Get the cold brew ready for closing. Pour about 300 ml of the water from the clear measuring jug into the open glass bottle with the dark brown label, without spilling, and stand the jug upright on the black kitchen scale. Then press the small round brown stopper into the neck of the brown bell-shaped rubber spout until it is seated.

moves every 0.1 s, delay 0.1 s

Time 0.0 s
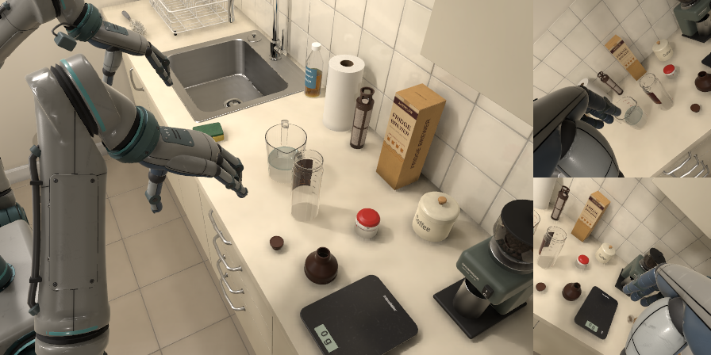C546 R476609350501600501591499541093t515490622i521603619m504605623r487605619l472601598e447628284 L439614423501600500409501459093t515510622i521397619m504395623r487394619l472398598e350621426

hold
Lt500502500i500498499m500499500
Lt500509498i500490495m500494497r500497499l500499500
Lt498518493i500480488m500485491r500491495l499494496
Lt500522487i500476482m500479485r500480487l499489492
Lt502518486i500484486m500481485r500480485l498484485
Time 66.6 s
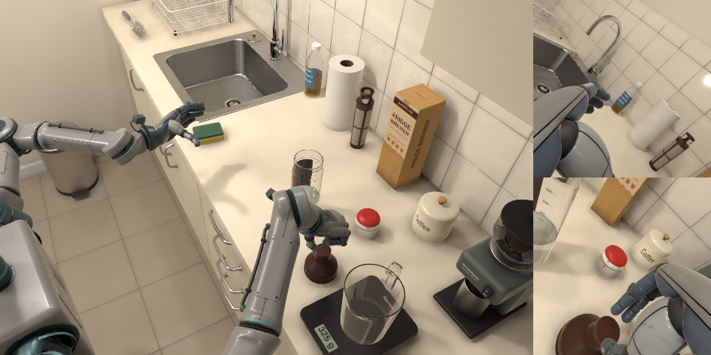C546 R534699395500600500586500551025t515525622i524564623m506565623r492531578l482532570e483672302 L459675474599514501501500400093t515534607i521373602m504372606r488372603l469378580e328680463

Rt500504500i500495499m500496500
Rt500505500m500496500
Rt500505500i500499500m500496500
Rt500505500m500496500
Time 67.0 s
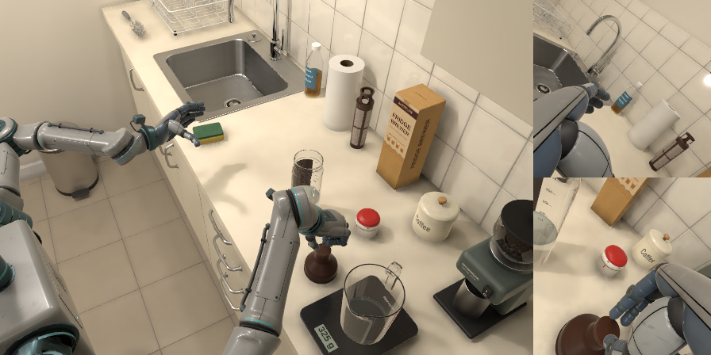C546 R534699395500600500586500551015t515530622i524559622m506560623r492531578l482532570e483672302 L459675474599514501501500400093t515534607i521373602m504372606r488372603l469378580e328680463

Rt500505500m500496500
Rt500505500i500499500m500496500
Rt500505500i500504501m500496500
Rt500504500i500504501m500496500
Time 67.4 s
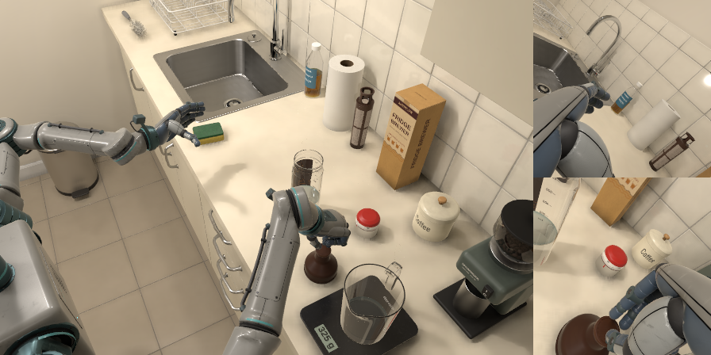C546 R534699395500600500586500551007t515536622i524560622m506555623r492531578l482532570e483672302 L459675474599514501501500400093t515534607i521373602m504372606r488372603l469378580e328680463

Rt500504500m500496500
Rt500504500i500501500
Rt500504500
Rt500504500
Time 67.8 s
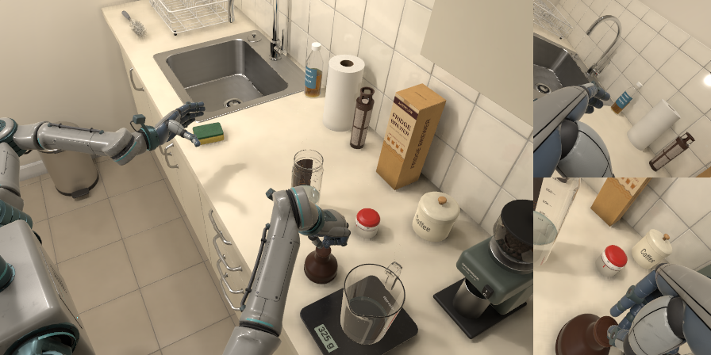C546 R534699395500600500586500551002t515541622i524563623m506552623r492531578l482532570e483672302 L459675474599514501501500400093t515534607i521373602m504372606r488372603l469378580e328680463

Rt500502499i500498500m500499500
Rt501507497i499495499m500495498r500499497l501499498
R500501500t500502500i500496499m500499500r499500500l500500501
R500505500
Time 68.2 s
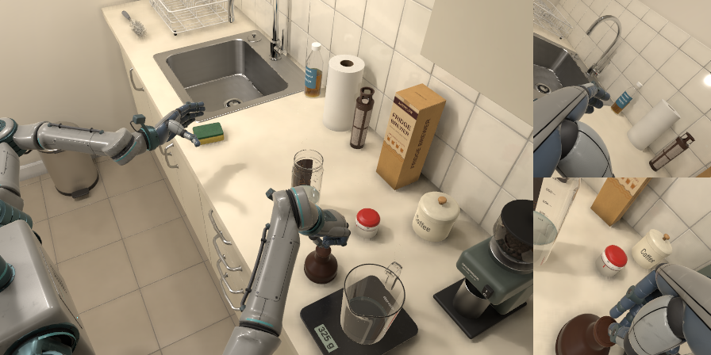C546 R534699395500600500586500551000t516543621i523559622m507551623r491531577l482532569e483672302 L459675474599514501501500400093t515534607i521373602m504372606r488372603l469378580e328680463

R500508499r500500501
R500508499
R500507500i500501501l501500500
R500506500i500504501
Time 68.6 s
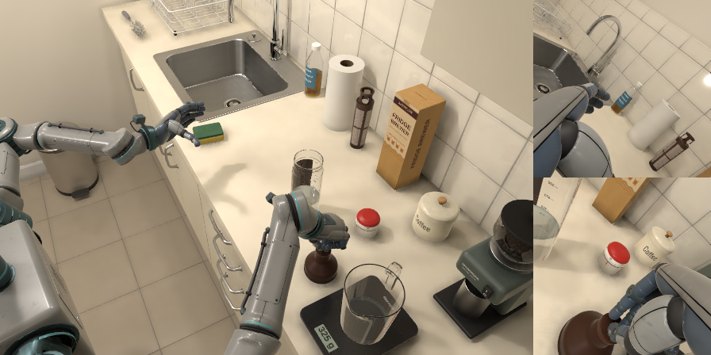C546 R534703394500600500586500551000t516543622i524559622m506552623r491531578l481532571e483673301 L459675473599514501501500400093t515534607i521373602m504372606r488372603l469378580e328680463

R500507500t500507497i499502500m500496498r500500498l501500499
R500509501t501514494i499496499m499492496r500499496l501499496
R501511501t502519491i499493498m499490495l502499496
Rt502517492r500499496l502499496
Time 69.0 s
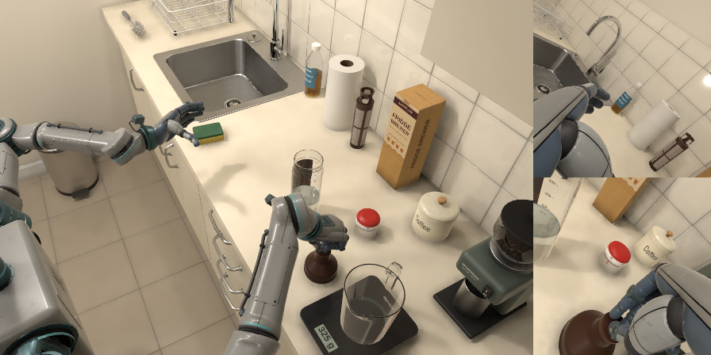C546 R534703395501600500586499551000t517548620i523558622m506550622r492530576l482531567e483674301 L458675473599514501501500400093t515534607i521373602m504372606r488372603l469378580e328680463

Rr500499496l502500496
Rr500499496l501499496
Rt500511494m499494497r500499496l501499496
Rr500499496l501499496
Rr500499496
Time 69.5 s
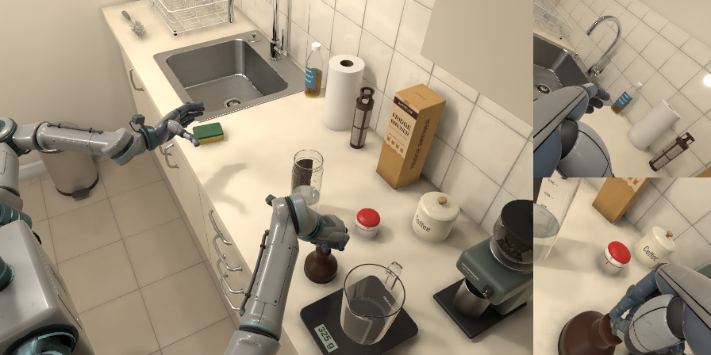C546 R534704395501600500586499551000t518550620i523559622m506548621r492529570l484530560e483674300 L458675473599514501501500400093t515534607i521373602m504372606r488372603l469378580e328680463

Rt500515492i499493498m499492496r500499496
R499504500t503525483i498487495m498487492r500500496l500501499
R499499500t503529480i497484495m498485491
R500489500t503528480i497484494r500500497l500501499
R499477500t504524482m499493495r500500497e499494503
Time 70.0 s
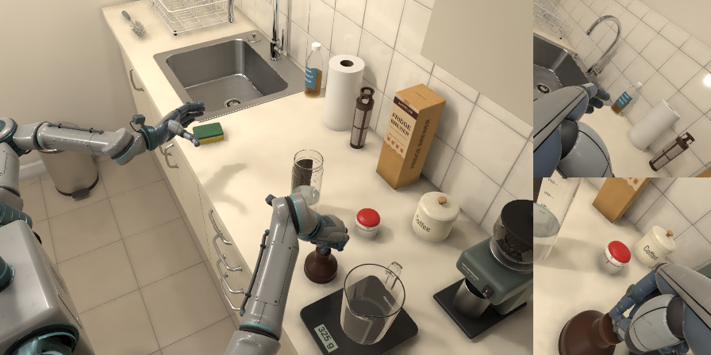C546 R534703394500600500586500551000t516555617i523560622m505540617r492529567l484531558e483673301 L459675473599514501501500400093t515534607i521373602m504372606r488372603l469378580e328680463

R496468497t503514490i498488496m500501499r500500501l500500502e499491504
R493463495t500496500i500495499m501512504r500500503l500501508e497487501
R491461493t499470505i501511501m502529507r499502509l500500510e496485499
R489463492t498480505i501504501m501522507l499501510e496485499
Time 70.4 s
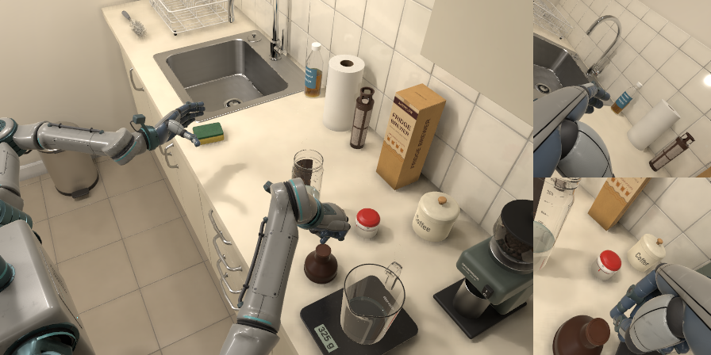C546 R531688393500600500586500551000t517552618i523561622m505544617r492529569l483531561e482668301 L459675473599514501501500400093t515534607i521373602m504372606r488372603l469378580e328680463

R490468493t497473504i500512501m501519504r499502505e496487499
R492474495t499493501i500501500m500505500r500501503l499502504e497490501
R494482496t500485500i500511500m500514500l500501502
R496489498t500478500i500520499m500524500l500501502
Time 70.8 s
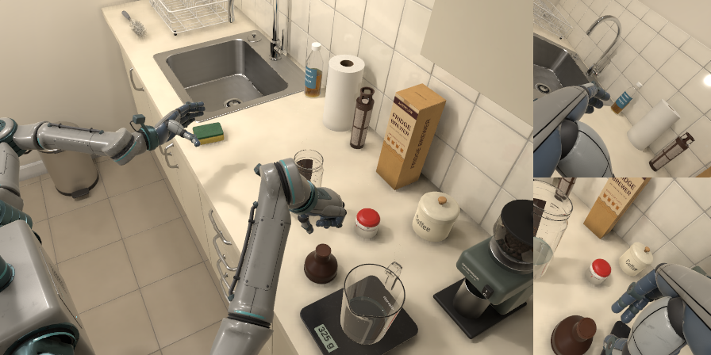C546 R527675390500600500586500551026t515527622i524569623m507567623r491531577l482532569e481663301 L459675473599514501501500400093t515534607i521373602m504372606r488372603l469378580e328680463

R498495499t500478500
Rt500487499
hold
hold
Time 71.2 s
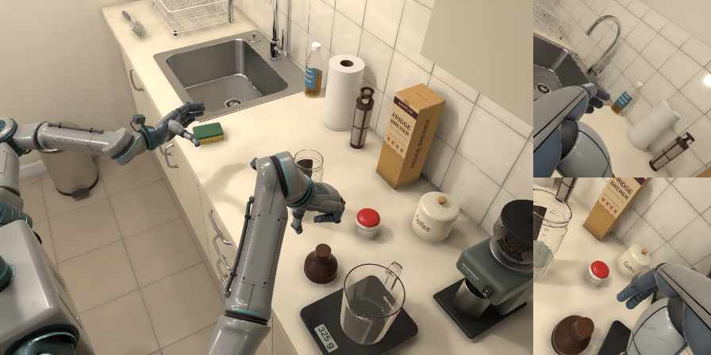C546 R526673390500600500586500551069t515505622i524589623m507590623r491531578l482532570e481662301 L459675474599514501501500400093t515534607i521373602m504372606r488372603l469378580e328680463

hold
hold
hold
hold
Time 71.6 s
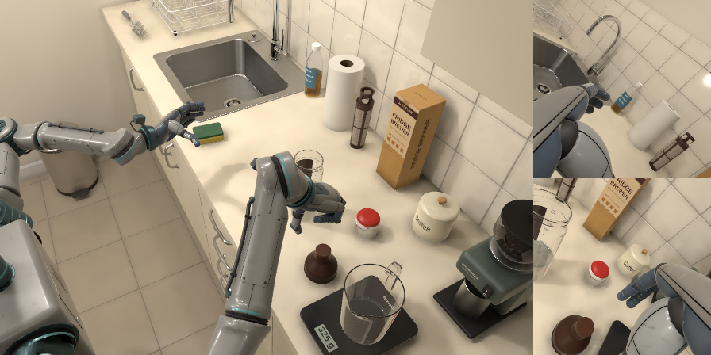C546 R526673390500600500586500551070t515505622i524590622m507590623r491531578l482532570e481662301 L459675474599514501501500400093t515534607i521373602m504372606r488372603l469378580e328680463

hold
hold
hold
hold
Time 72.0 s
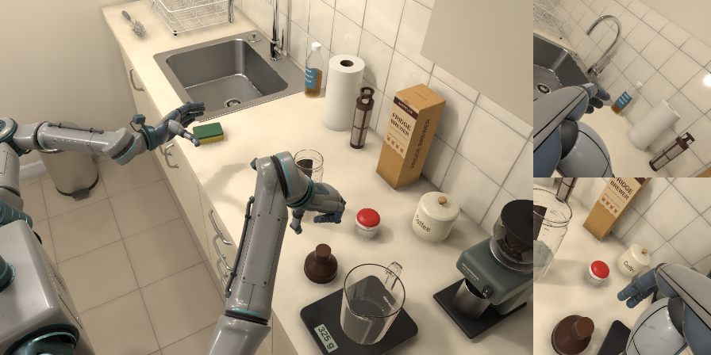C546 R526673390500600500586500551070t515505622i524590622m507590623r491531578l482532570e481662301 L459675474599514501501500400093t515534607i521373602m504372606r488372603l469378580e328680463

done
